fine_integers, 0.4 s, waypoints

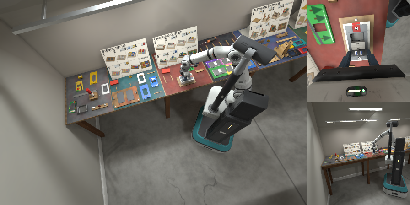R 95 479 55, 1 0 -100, -78 -62 -1, 48. Base. Camera -715 314 1226, 36 25 -90, 40 -91 -9
9495,47907,5463,-28235,13614,-80,4785,0,0,0

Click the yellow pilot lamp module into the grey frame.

9480,47913,15257,-28247,13621,-93,4785,2,3,2
